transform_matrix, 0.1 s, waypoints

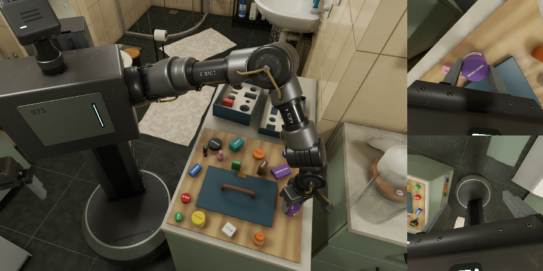R 371 -109 330, 0 0 -100, 0 -100 0, 110. L 465 613 62, 0 0 -100, 9 -100 0, 51. Camera 741 224 868, -62 18 -77, 28 96 0
right matrix: 1.000 0.000 -0.001 0.371 0.000 -1.000 0.000 -0.109 -0.001 0.000 -1.000 0.330; gripper: 0.110
left matrix: 0.996 0.091 0.001 0.465 0.091 -0.996 -0.005 0.613 0.000 0.005 -1.000 0.062; gripper: 0.051

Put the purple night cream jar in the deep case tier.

right matrix: 1.000 -0.007 0.000 0.371 -0.007 -1.000 0.000 -0.110 0.000 0.000 -1.000 0.330
left matrix: 0.996 0.091 -0.002 0.462 0.091 -0.996 -0.005 0.614 -0.002 0.005 -1.000 0.100; gripper: 0.041
